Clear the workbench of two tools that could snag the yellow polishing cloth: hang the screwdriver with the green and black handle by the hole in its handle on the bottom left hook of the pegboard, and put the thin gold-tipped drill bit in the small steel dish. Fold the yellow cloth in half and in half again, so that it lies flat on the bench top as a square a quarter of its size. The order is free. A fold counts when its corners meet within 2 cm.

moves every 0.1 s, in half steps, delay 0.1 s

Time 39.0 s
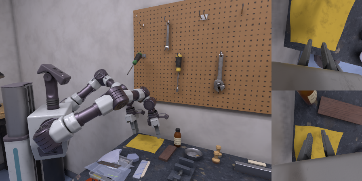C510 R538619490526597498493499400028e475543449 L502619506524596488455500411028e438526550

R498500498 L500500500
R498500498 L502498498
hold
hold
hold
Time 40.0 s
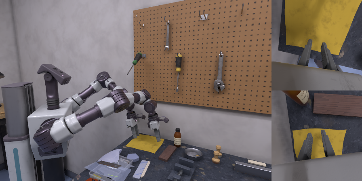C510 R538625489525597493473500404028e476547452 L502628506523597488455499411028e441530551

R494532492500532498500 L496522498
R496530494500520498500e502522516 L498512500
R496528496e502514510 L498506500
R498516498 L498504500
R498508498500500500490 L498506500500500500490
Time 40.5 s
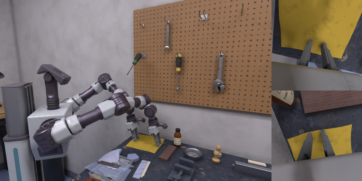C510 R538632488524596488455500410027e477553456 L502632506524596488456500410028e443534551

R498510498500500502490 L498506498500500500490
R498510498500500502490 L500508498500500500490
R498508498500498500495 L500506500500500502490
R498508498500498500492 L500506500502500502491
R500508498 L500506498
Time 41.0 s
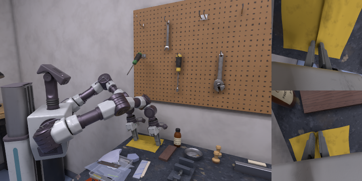C510 R538633488524597488456500410011e477553455 L502633506523597488456500410009e444534551

R500508496 L498504498500500500495
R498510496500500500495 L498506498
L500506500
R500510498
hold
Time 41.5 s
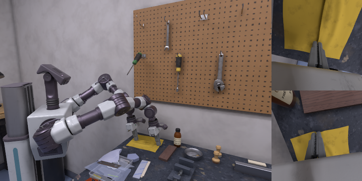C510 R538633488524597489455500411002e477553455 L502634505523597488456500410002e444534550

hold
R500490500 L502486502
R502470504 L504466506
R504448508502500498500 L504446508502500498500
R502436512504500496500 L504438510506500496500
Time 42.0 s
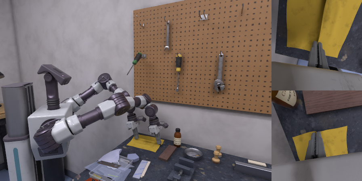C510 R539630489523597489455500410002e476553457 L503630506523597489456500410002e443533551

R504432514510500494500 L506432514510500494500
R506430516514500494500 L508430516514500494500e476456470
R508428516514500492500 L508428518516500492500
R506432516514500492500 L508430516516500492500
R504456510 L504454510
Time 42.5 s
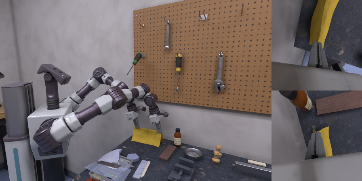C510 R541612493528596498456511411002e473545457 L505612511529596499456512411002e436522546

hold
L500500502
hold
hold
hold
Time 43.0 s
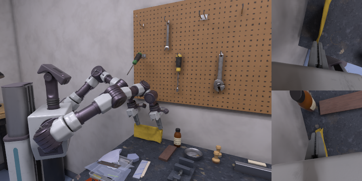C510 R541609495529596500456514411002e472543457 L506608512529596501456514411002e434519544

R494498496 L496498498
R494498496 L496498498
hold
hold
hold
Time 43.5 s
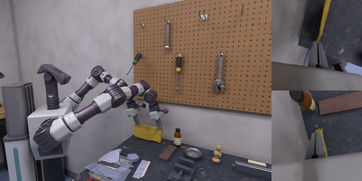C510 R541608494529596500456514411002e472542456 L505608511530596501456514411002e434519544

R496500498
hold
hold
hold
hold
hold
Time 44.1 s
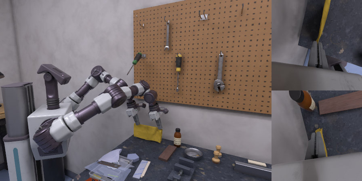C510 R541608494529596500456514411002e472542456 L505608511530596501456514411002e434519544

hold
R486512478504500498500 L488510478504500498500
R477524458506500498500 L479522460506500498500
R475534446508500498500 L473536446506500498500
R473542448506498498500 L475544448504500498500
R473550452504500498500 L475550452504500498500
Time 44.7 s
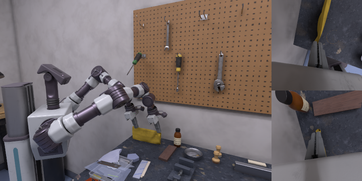C510 R538613487531595503456517412002e477540439 L502612505531595504457517412002e436520539

R473550452504500498500e515514426 L475552454504500498500
R473550452e511518432 L473550452
R473546452504500498500 L473546452502500498500
R475540456 L475540456504500498500e519516450
R477532460504500500500 L477532460504502498500e513512452
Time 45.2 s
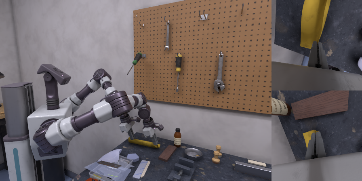C510 R531626475533594506457521412002e481544418 L496626492532594507457521412002e442524529

R478524462504500500500 L478524462
R480518466504500498512 L480518466502500498512
R486508480 L486510480
R494502492
hold
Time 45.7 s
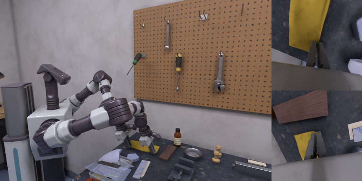C510 R526632465534594510457525413008e481548406 L491632482533594509457524413011e444527519

R498500498498500500509 L498498500500500500508
R494494490 L494494490
R488490480 L488486480
R486476476 L488474478
R488458484 L488460482
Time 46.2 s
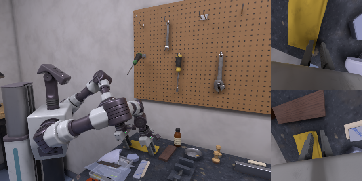C510 R526631463534594509457524413023e480547404 L490631481533594509457524413022e443526517

R492446490 L492446490
R494444496 L494444496
R496462500 L498462500
R498484500 L498486500
hold
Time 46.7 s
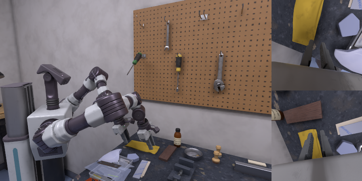C510 R524620460534594509457524413023e477541400 L489620478533594509457524413022e438520517

hold
hold
R496498502
L498500504
L498500506
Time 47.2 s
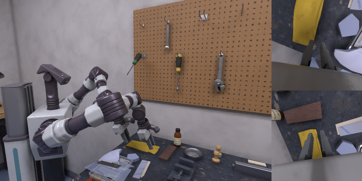C510 R524620460534594509457524413023e476541400 L489619477533594509457524413022e438520516

hold
hold
hold
R498500504498500508500e502494518 L483478544496486500508
R500502508496500514500e502488532 L471456586490472502500
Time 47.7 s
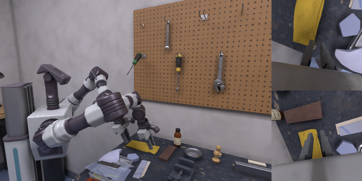C510 R524620460533594509457524413023e477541400 L489620478533594510457524413022e438520517

R500502514496500516500e504490538 L465442608488464502500
R498502514496500514500e504494538 L463444606488464504500
R498504508496500514500e506498538 L465440598490464504500
R500502508496500514500 L467432594490464504500
R500502510496500516500 L469422590488464504500e431476571
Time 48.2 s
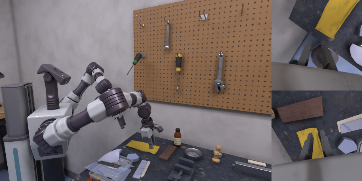C510 R524621463520598505454514412023e477539409 L480605505528595510487514402030e427513541

R498502510496500516500 L471418586488464506500
R498504508496500516500 L471410578490464506500
R500504508496498516500e503502554 L473404572490464504500
R500504508494498516500e499500562 L475402566490464504500
R498500510496500514500e499502558 L477408562490466504500
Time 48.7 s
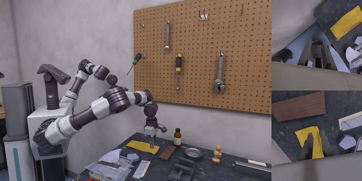C510 R525622465505600501454503411023e478539420 L473582525522597507518503402030e408507556

L483440540494478502500
hold
hold
hold
hold
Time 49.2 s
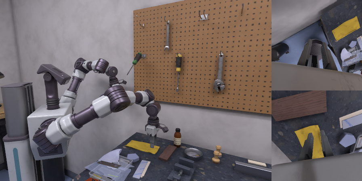C510 R525623466500600500453500411023e478539427 L471572532520598506531500405030e400505557

R498498500
L498498498
hold
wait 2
R496532496504500508500
R496560494508502516500
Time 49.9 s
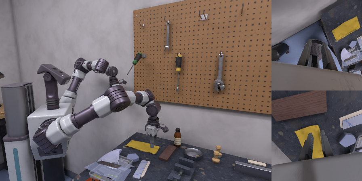C510 R525623466500600500454500411023e478539427 L471572532520598506531500405030e400504557

R498560492506502514500
R498536496
R496516500
R496506498500500498496
R498508500500500500500
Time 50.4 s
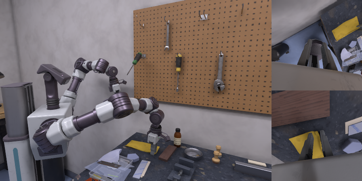C510 R525633466493600504453500412022e482547426 L471572532520598506530500405030e401504557

R500510504500500502490
R500508504
R500508504498500500494
R500508504
R500508504
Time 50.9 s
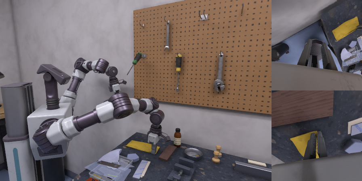C510 R525634467493600504453500412005e482548427 L471572532520598506531500405030e401504557

R500508504
R500508506
hold
hold
hold
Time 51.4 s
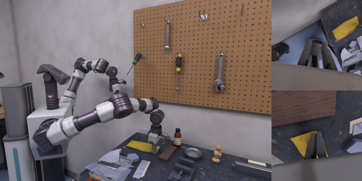C510 R526634468493600503453500412005e482548429 L471572532520598506531500405030e401504557

R500496508
R502482516498498496500
R502470520498498492495
R498462520496498490500
R492460518494498486500 L496496498500500500500
R490458518492496482500
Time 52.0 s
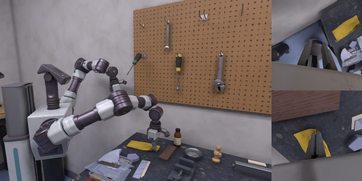C510 R526629472497600502454500411003e480545432 L471572532520598506531500405030e401504557

R480458522490494476500
R468460526488494472500
R452466531484492466500
R442472533484492464500e460450533
R436484535482490462500e451448551
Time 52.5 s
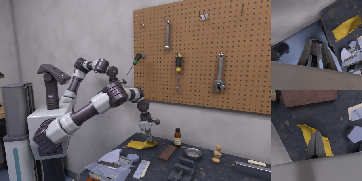C510 R520619478520598492458502409002e474534433 L471572532520598506531500405030e401504556

R438494529484492466500e455462559
R460500517490494478500e475484542
R486500504
hold
hold
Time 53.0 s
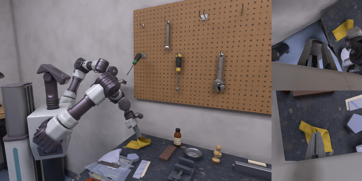C510 R508617484544589484464501407002e465526443 L471572532520598506531500405030e401504556

hold
hold
R498498502
hold
R500500502
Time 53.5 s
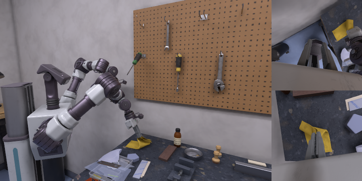C510 R509617484543589484464501407002e466526443 L471572532520598506531500405030e401504556

hold
hold
R498498498
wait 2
R486500500496496488500e484490520
R472502500490490478500e465478540
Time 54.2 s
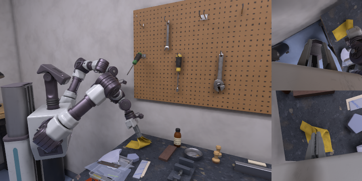C510 R509617485544589484464501407002e466526444 L471572532520598506531500405030e401504556

R464502500488488472500e459482551
R466504500488488472500
R470512498492492480500
R474516498494494488500
R476520496
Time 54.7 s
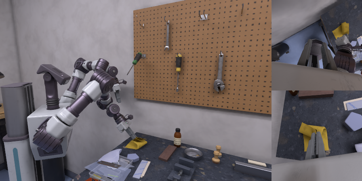C510 R501620485563576482473500404002e457523455 L471572532520598506531500405030e401504556

R478520494
R480522494
R482522494
R482524494
R482522494
